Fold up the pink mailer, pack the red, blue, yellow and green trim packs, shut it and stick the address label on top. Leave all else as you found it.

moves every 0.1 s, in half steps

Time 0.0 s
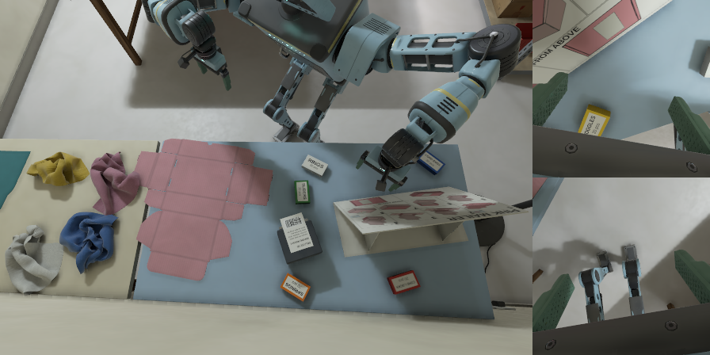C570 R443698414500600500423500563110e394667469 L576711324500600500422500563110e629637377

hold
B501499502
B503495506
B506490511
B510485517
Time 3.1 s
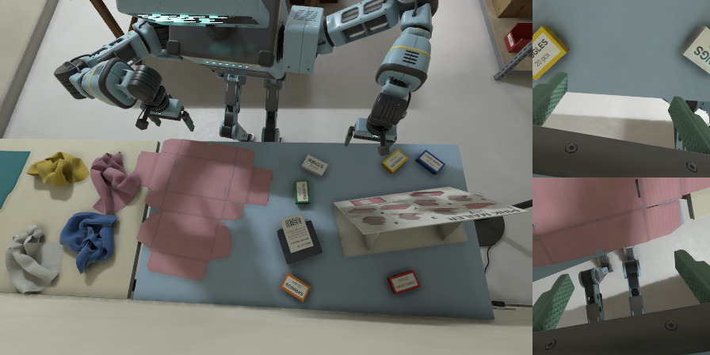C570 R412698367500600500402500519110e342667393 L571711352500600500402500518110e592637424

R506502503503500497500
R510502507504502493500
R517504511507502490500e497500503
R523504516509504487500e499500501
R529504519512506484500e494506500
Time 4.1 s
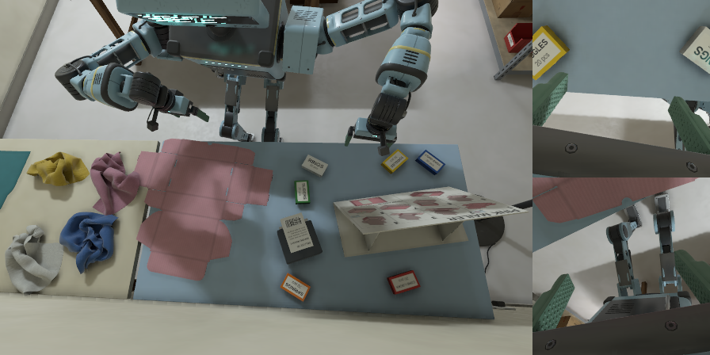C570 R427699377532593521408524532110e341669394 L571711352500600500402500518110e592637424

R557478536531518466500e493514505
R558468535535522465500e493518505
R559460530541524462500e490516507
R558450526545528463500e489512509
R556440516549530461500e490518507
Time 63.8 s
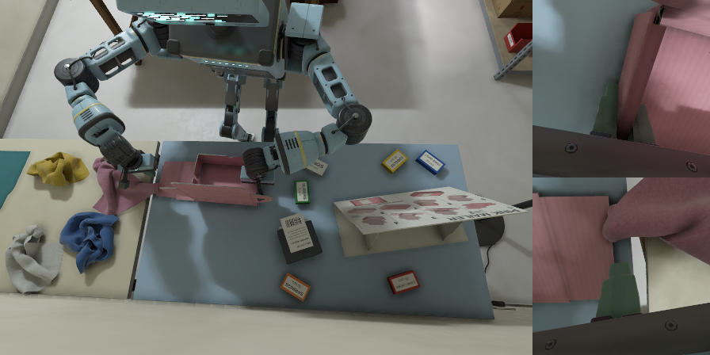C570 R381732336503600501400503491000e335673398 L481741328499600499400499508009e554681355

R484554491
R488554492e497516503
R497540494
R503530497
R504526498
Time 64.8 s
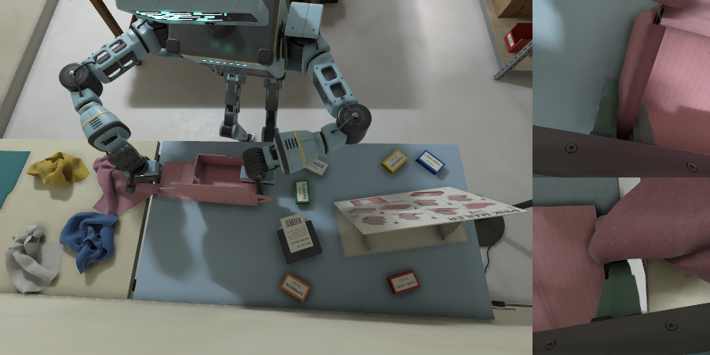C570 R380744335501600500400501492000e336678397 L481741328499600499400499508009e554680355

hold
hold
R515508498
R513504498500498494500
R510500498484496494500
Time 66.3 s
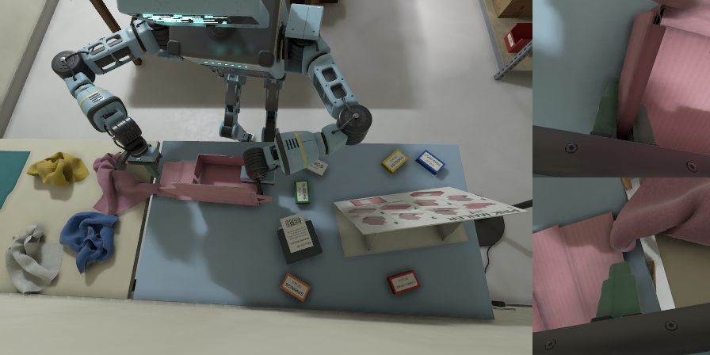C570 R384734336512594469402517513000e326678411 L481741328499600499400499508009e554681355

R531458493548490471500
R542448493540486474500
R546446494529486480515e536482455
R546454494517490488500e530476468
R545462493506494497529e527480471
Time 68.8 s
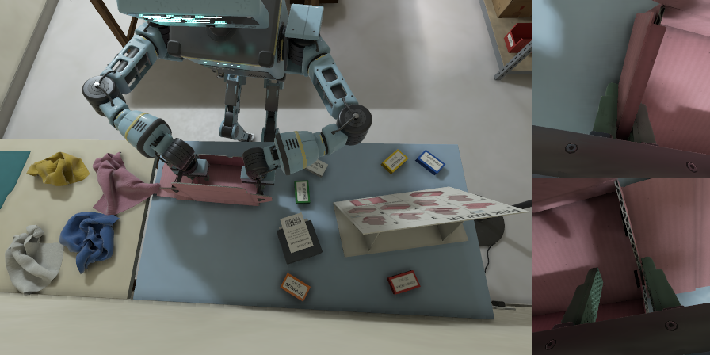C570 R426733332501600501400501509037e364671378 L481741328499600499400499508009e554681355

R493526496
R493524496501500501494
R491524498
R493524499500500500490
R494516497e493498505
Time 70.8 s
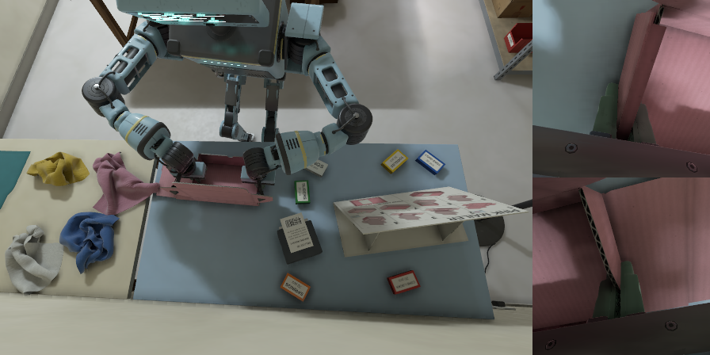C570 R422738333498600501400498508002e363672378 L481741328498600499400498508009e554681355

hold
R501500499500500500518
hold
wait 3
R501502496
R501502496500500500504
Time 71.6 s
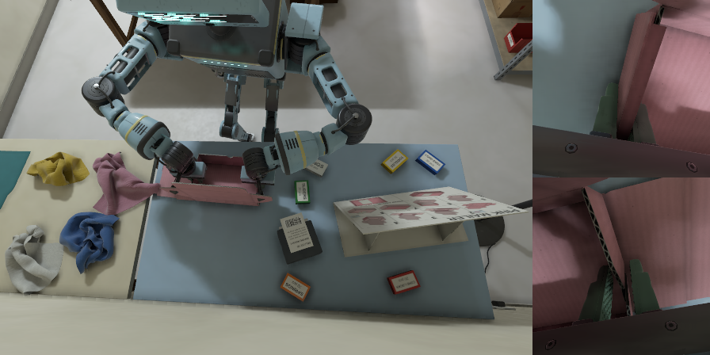C570 R422738332498600500400498508024e363672378 L481741328499600499400499508009e554681355

R501490499501502499500
R501472501501502496505
R499446499
R496422496500498500507
R477422498500488500500
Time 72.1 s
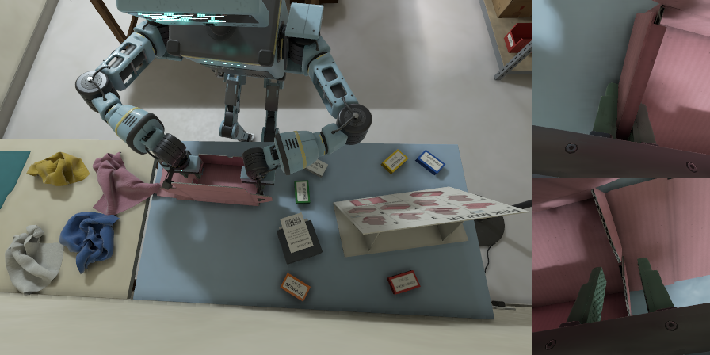C570 R421724333500600500400500507036e361667380 L481741328499600499400499508009e554681355

R452444502500472500508e463470526
R427466506501456501500e452480532
R411480505501444501509e439498539
R408492502503438500500e443506538
R412496495500434500509
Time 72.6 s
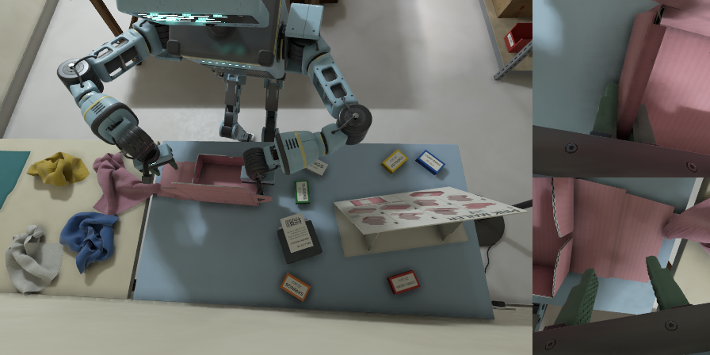C570 R399716334500600501408500460060e348664389 L481741328499600499400499508009e554681355

R419506490501430501500
R426512483501426501509
R430514476500422500500
R431514474500420500509e481510515
R430516473499420501500e486506512
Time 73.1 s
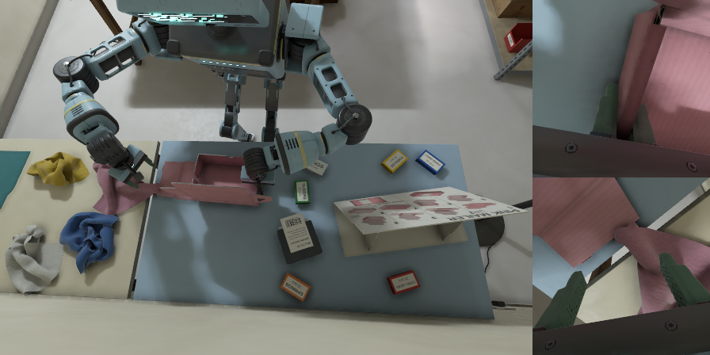C570 R378719330500600500458500409080e339668395 L481741328499600499400499508009e554681355

R432516473499420501500e488512510
R451514479501442501500e494512503
R481506488501474501500e500504500
Re501500499
R503500497499500501500
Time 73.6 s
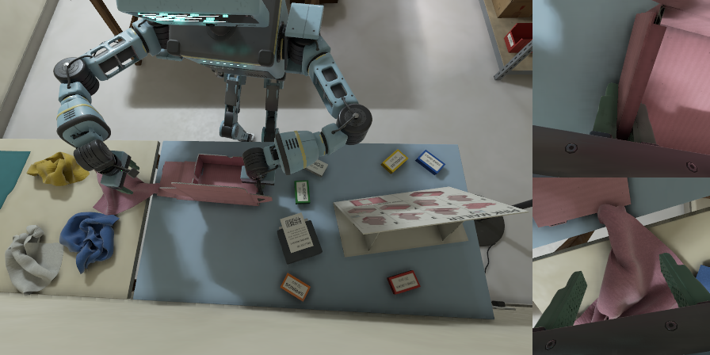C570 R370721327499600500491500400080e338670396 L481741328499600499400499508009e554681355

hold
R501502496500500500504
R510518493
R521542489500500500507
R525558488
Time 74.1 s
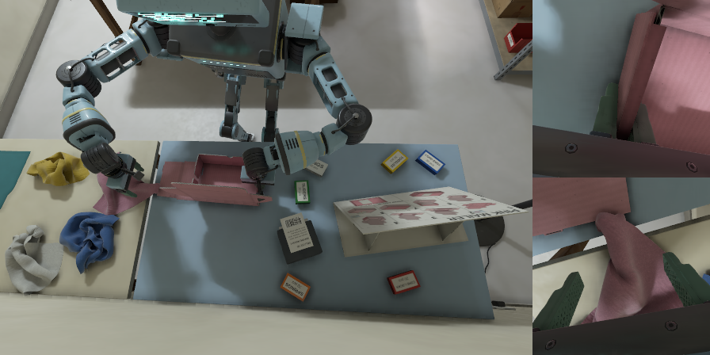C570 R373727326499600500491499400087e339672395 L481741328499600499400499508009e554681355

R525564485
R522566488e515520484
R517566494500500500488e510522490
R510550495
R506530497
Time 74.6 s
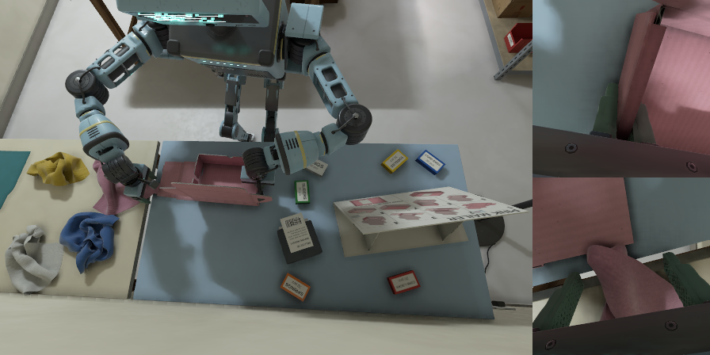C570 R377742324499600500491499400087e342679392 L481741328499600499400499508009e554681355

R503512497
hold
hold
R500500497500500500470
hold
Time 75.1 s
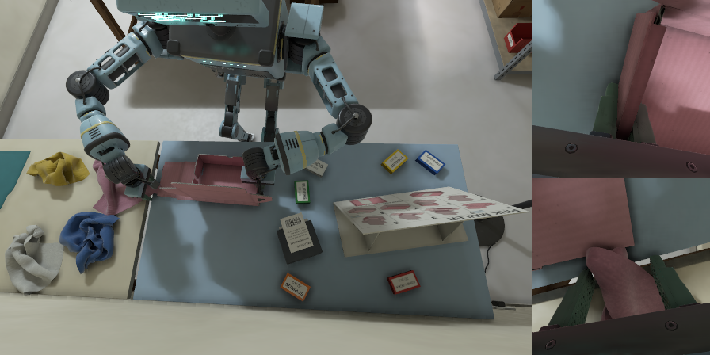C570 R377743324499600499491499400054e342679392 L481741328499600499400499508009e554681355

hold
hold
R503502497501500501475
hold
hold
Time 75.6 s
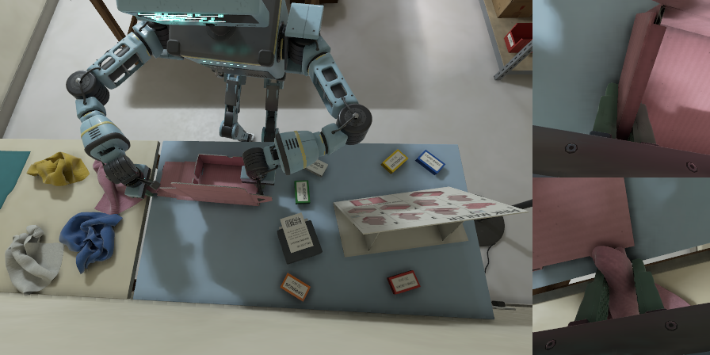C570 R377743324499600500491499400025e342679391 L481741328499600499400499508009e554681355

R500502497
hold
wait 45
R500502497500500500490
R500502497500500500490
R503502497501500499491
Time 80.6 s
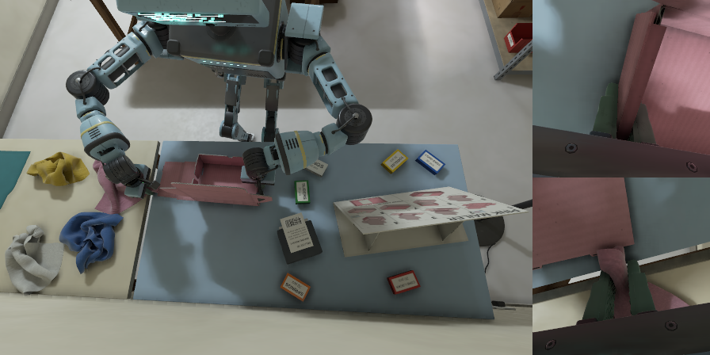C570 R377743324499600499491499400009e342679392 L481741328499600499400499508009e554681355

R503502497501500499492
hold
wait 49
R500502497
R496504499
R492504500500500500495
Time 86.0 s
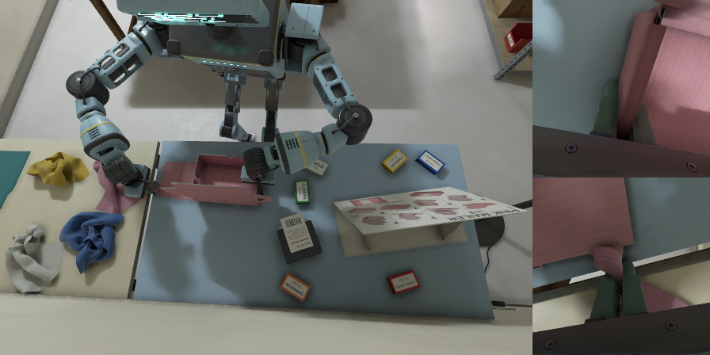C570 R377743324499600500491500400005e342680392 L481741328499600499400499508009e554681355

R490502499
R489500498
R487500499
R487500499
R486498498
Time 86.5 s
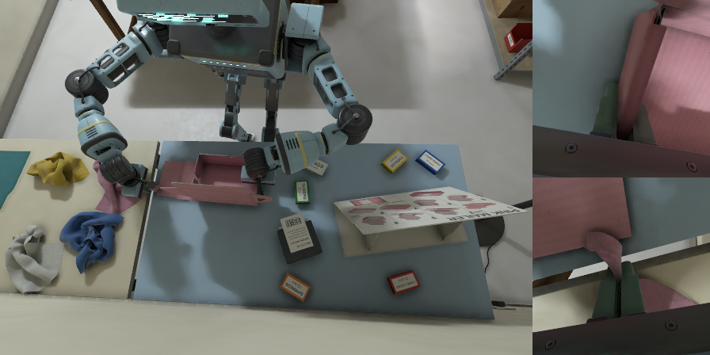C570 R374743324500600499492499400003e340680393 L481741328499600499400499509009e554681355

R483498498
R487498499
R491500498
R491500498
R490500499
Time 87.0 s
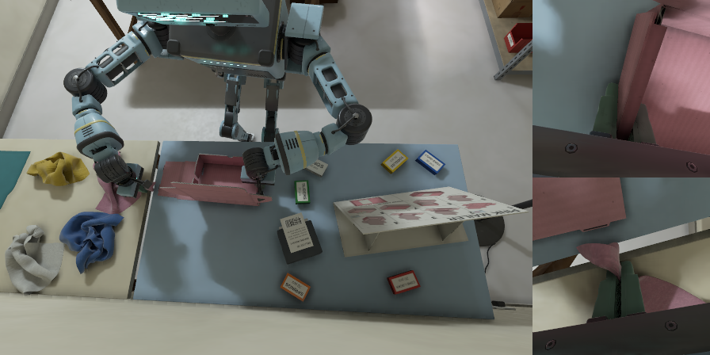C570 R370742325499600500491500400003e339679394 L481741328499600499400499509009e554681355

R493500499
R497500497
hold
hold
R499500499
R483494501
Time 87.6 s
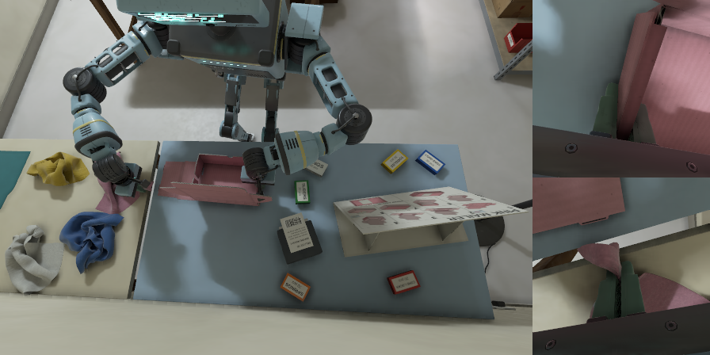C570 R369742325499600500491500400003e338679395 L481741328499600499400499509009e554681355

R462488503
R452488505e481488521
R449494508
R458500504
R468508503501500501533
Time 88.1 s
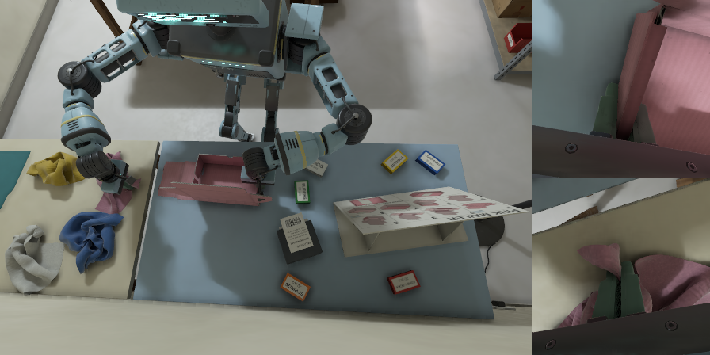C570 R357739327500600499491499400003e334678400 L481741328499600499400499509009e554681355

R484508499
hold
hold
R500500497
hold
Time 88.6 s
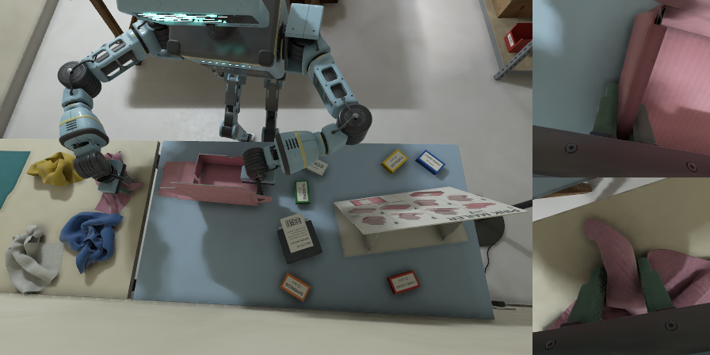C570 R355740327499600500491500400036e333678400 L481741328499600499400499509009e554681355

R501498496500500500510
R503484497
R506464497500500500504
R510436498500504500500
R518418501500512500485e503462500
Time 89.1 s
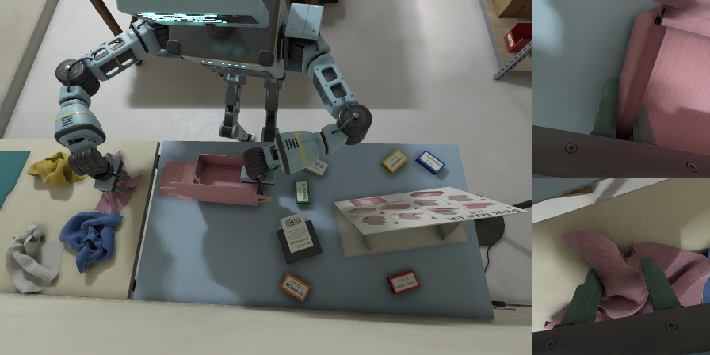C570 R356731327499600499490499400044e333675401 L481741328499600499400499509009e554681355

R534434510501540499500e504462498
R546462521503568500484
R551480525504584498500
R553490525503590497492
R553506519503592497500e500496500
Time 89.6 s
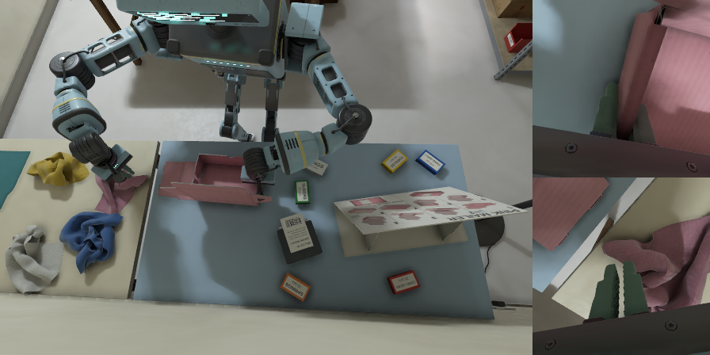C570 R368720333501600501434501425005e333669401 L481741328499600499400499509009e554681355

R552522515503592497495e503498497
R548540509503592497500e507510490
R543550507503586497500e505514491
R526534502501554499500e505512491
R510512498
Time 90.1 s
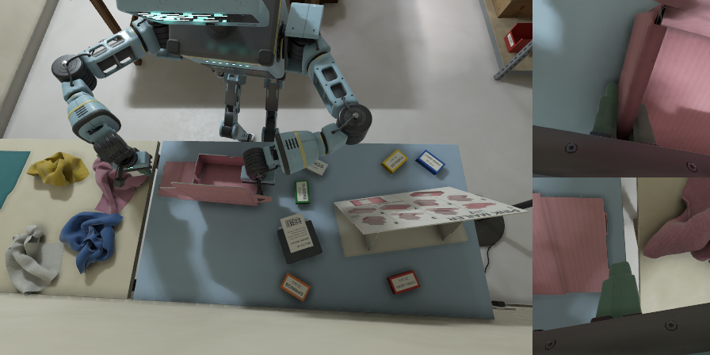C570 R379729336503600501401503490000e334671399 L481741328499600499400499509009e554681355

hold
hold
R501540499
R501576501501502501500
R501572501
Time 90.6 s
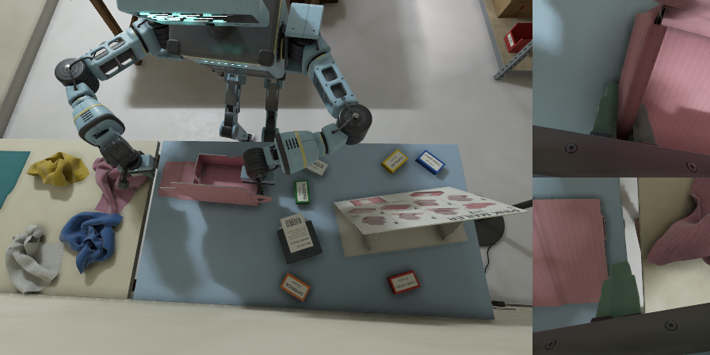C570 R379737337503600501400503492000e334675399 L481741328499600499400499509009e554681355

R503546497
R503532497
R506524497e503504497
R513512495e505498494
R522512493e510502490
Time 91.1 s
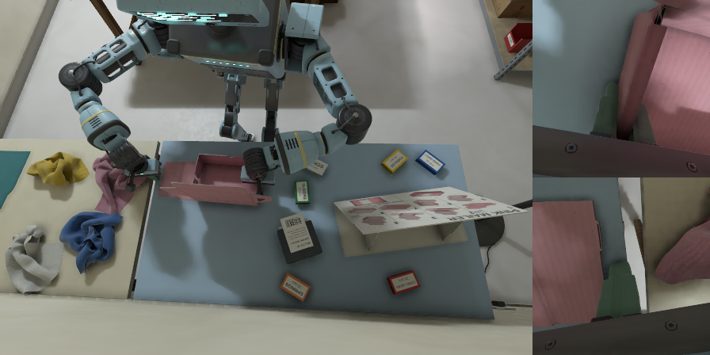C570 R380744337502600501400502493000e335678398 L481741328499600499400500509009e554681355

R524512495
hold
hold
hold
R510508498
R508504497498498496500
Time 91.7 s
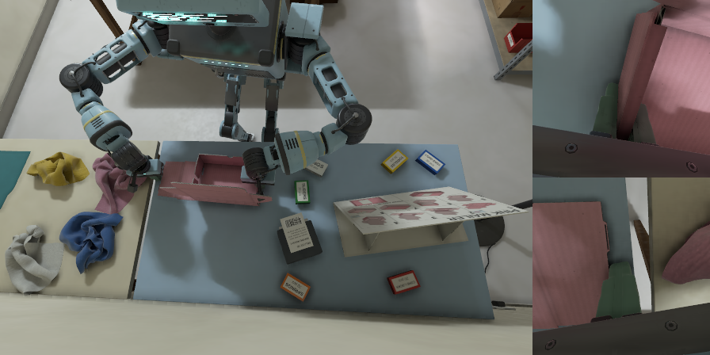C570 R381744336501600501400501493000e336678397 L481741328499600499400499509009e554681355

R507502498483496492500
R504496498468496490500
R504492498459496489500
R506488497453498489500
R507486498454508493500
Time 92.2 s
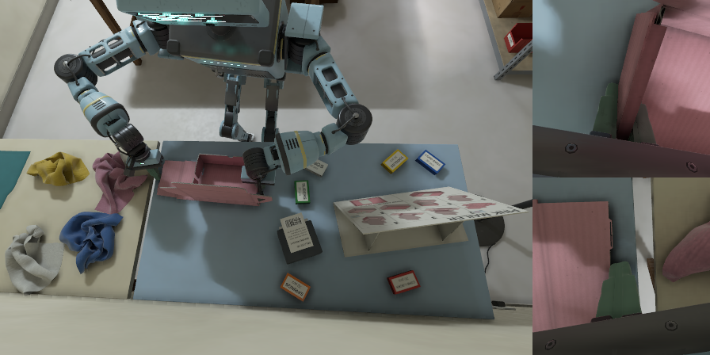C570 R382742336509594466401506490000e327680409 L482741328499600499400499509009e554681355

R506484500462522494500
R507478498476532494500e489496517
R507476498495536493500
R508474497519522488500
R513470495539502479500
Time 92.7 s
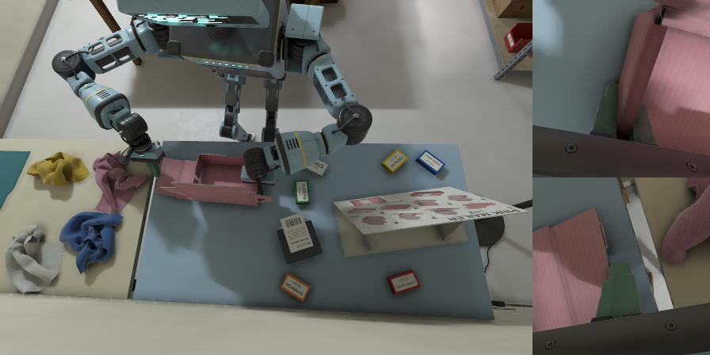C570 R384735337507591460402513513000e325679413 L482741328499600499400499509009e554681355

R521462495548492471500
R531454496550490470500
R541446494540488474500
R546444494529486480515
R548450492518488489500
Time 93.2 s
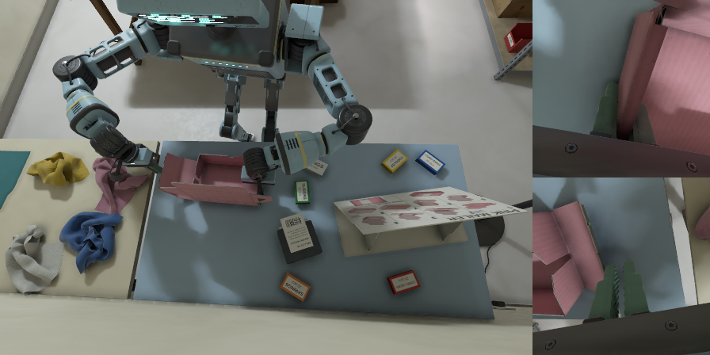C570 R392722336530595496405530511014e332675402 L482741328500600499400500508009e554681355

R548458492508492497528e529478469
R552466491503498506500e534472466
R555474491501500514526e541468462
R553482492501500520500e549466458
R553488492504500522525
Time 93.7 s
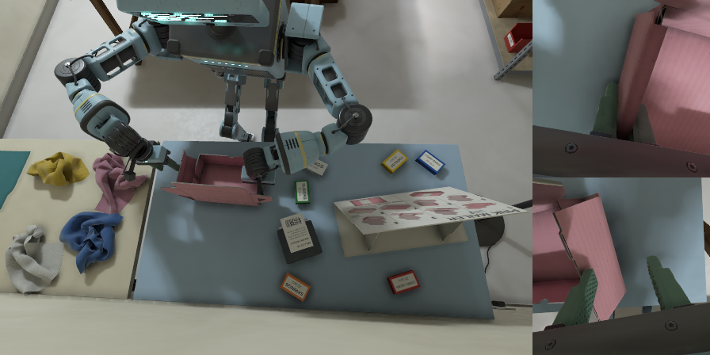C570 R406714335519598499402519510062e342667393 L482741328500600499400500508009e554681355

R553494492502500521500
R552504491502500518523
R545514493503500517500
R538524491502500515506
R532534494
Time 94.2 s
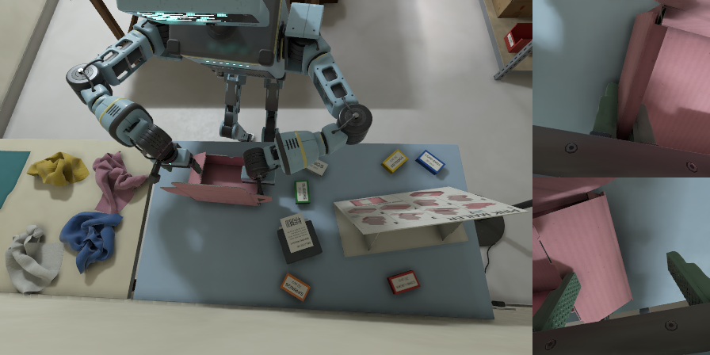C570 R419716334504600500401504510095e356663383 L482741328500600499400500508009e554681355

R527542495501500501497
R520548496501498493500e503522494
R514548497499498486483
R517538497500500489500
R521524495500500494485
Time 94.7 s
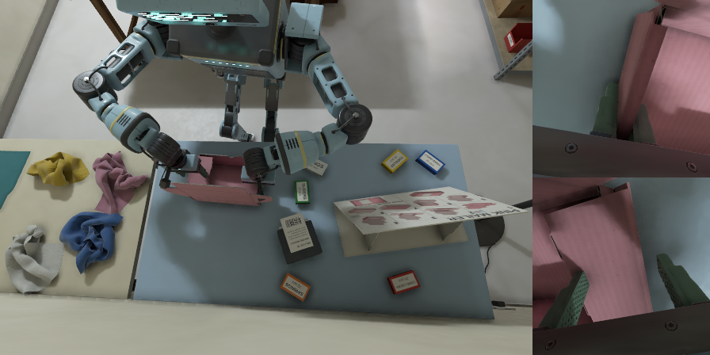C570 R424726333512599500401512510068e357669381 L482741328500600499400500508009e554681355

R524522495500500503500
R517528497502500513493
R508528497503500517500
R503530497503500517487
R494534497502500513500
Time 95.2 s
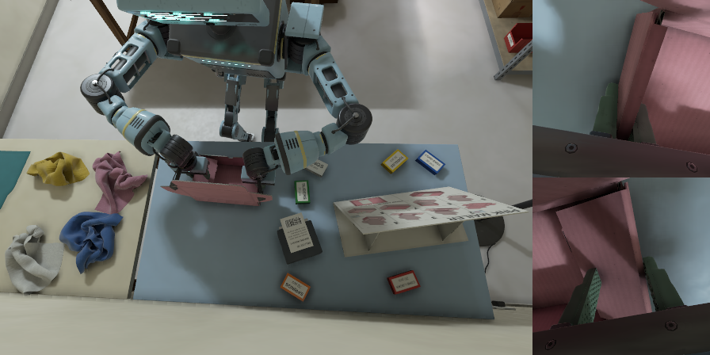C570 R428729333503600500400503510046e364669378 L482741328500600499400500509009e554681355

R491540498503500508487
R486546498
R493534499501500501490
R490528499500500500493
R493526499500500500490e497504500
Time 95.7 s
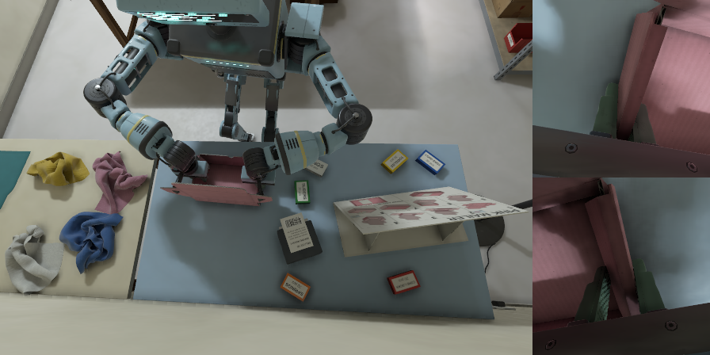C570 R425738333500600501400500509028e364673378 L482741328500600499400500509009e554681355

R494518497500500500492
R494506497500500500485
R491504498500500503500
R491502498502500504490
R494500497500500503494
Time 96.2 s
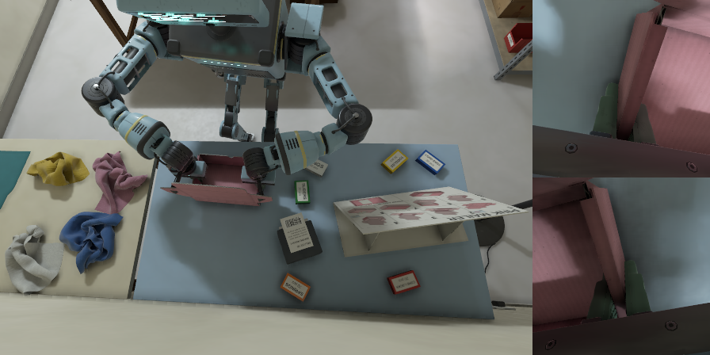C570 R423738333501600501400500509009e362673379 L482741328500600499400500509009e554681355

R494496497500500503495
R494496497500500500495
R497498497500500500500
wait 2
R497504497500500500505
R496510499
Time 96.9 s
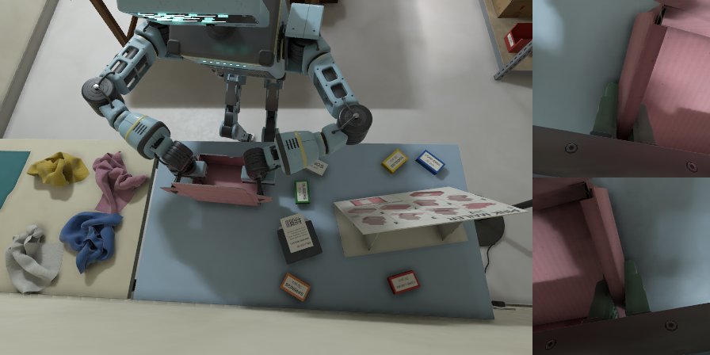C570 R423738333500600501400500509009e362673379 L482741328500600499400500509009e554681355

R494520497
R494530497
R494538497
R494546497
R494548497
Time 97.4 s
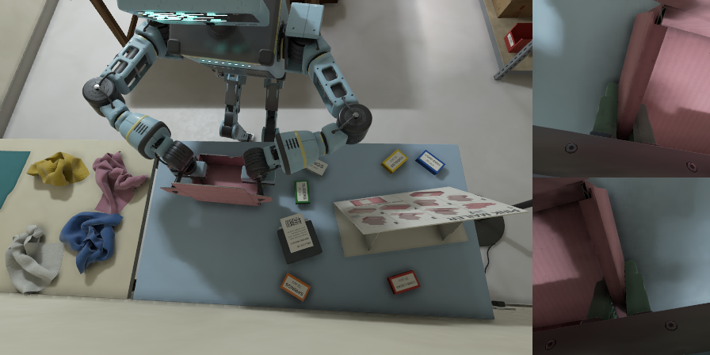C570 R423740333500600500400500509009e362674379 L482741328500600499400500509009e554681355

R496548499
hold
R494540500
hold
hold
R496522499504500501515 L503518500503500497515
